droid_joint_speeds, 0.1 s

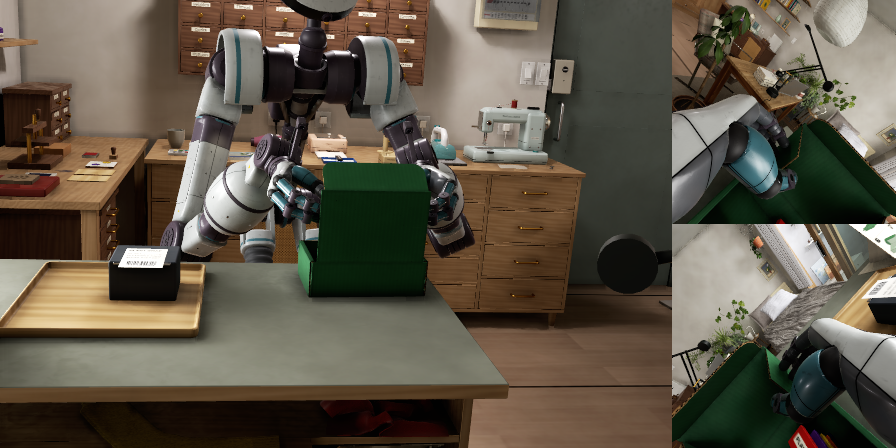R joints 44 16 -17 126 -5 -68 106, 772 -122 1031, 73 60 -32, 62 -79 -6, 36, tips 21 31 152, 30 91 154, 6 83 153. L joints 51 22 -25 121 4 -62 109, 789 55 1031, 60 -74 -31, -76 -65 6, 35, tips 21 -31 153, 30 -89 154, 6 -83 153. Torso joints 435. Base. Camera 2173 -510 1361, -93 27 -24, 27 96 6

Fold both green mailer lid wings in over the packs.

[0.01, -0.03, -0.02, 0.02, -0.04, -0.03, 0.00, 0.62, 0.004, 0.015, 0.004, 0.000, 0.000, 0.000, 0.000, 0.000, 0.000, 0.01, -0.04, -0.02, 0.00, -0.03, -0.03, 0.00, 0.63, 0.003, -0.019, 0.006, 0.000, 0.000, 0.000, 0.000, 0.011, 0.000, 0.000, 0.000, 0.000, 0.00]
